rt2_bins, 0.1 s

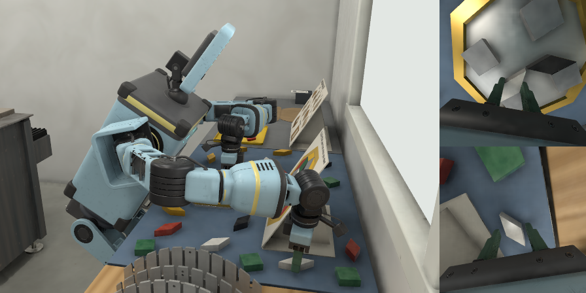R 562 -408 876, -7 15 -99, -13 -98 -14, 52. L 324 -17 888, 0 0 -100, 0 100 0, 33. Base. Camera 534 -1294 1464, -18 93 -32, 98 19 1

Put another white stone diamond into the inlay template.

0 128 128 128 128 128 128 196 128 128 127 128 128 128 200 128 128 128
